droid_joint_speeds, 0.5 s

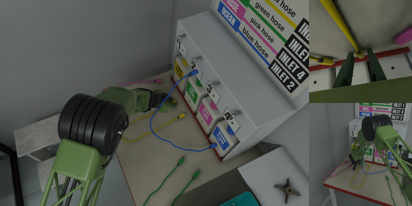R joints -5 62 85 86 -29 -51, 1107 -21 8, 54 -44 -72, 63 78 0, 32. Torso joints 705. Base. Camera 558 -154 1015, 44 19 -88, 39 -92 -1

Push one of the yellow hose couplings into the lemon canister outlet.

[0.00, 0.00, 0.00, 0.00, 0.00, 0.00, 1.00, 0.000, 0.000, 0.000, 0.000]
